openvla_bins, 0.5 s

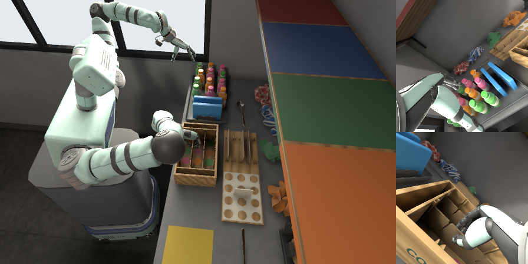R -23 57 987, 11 61 78, 99 0 -14, 11, tips 12 27 104, 18 50 105, 3 50 105. L -72 -344 1046, -1 63 77, -100 4 -5, 81, tips 13 10 103, 18 -89 104, 3 -90 105. Base. Camera 1645, 1 -63 -77

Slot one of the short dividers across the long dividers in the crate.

128 124 123 128 128 128 34 128 128 128 128 128 128 129 129 128 128 128 128 128 128 128 255 128 128 128 128 128 128 128 128 128 128 128 128
